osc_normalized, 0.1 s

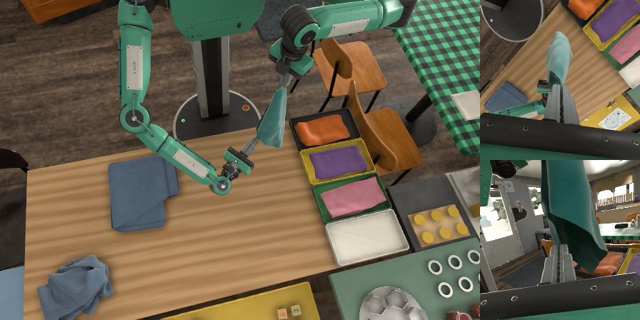R 522 40 208, -60 78 17, 79 61 -1, 2. L 504 113 521, 0 0 -100, 83 55 0, 2. Base. Camera 1044 -190 1293, -39 13 -91, 25 97 3

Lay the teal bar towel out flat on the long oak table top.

[-0.007, -0.017, 0.008, -0.015, -0.010, -0.031, 0.95, -0.002, 0.003, -0.009, -0.001, 0.000, 0.078, 0.95, 0.000, 0.000, 0.000]
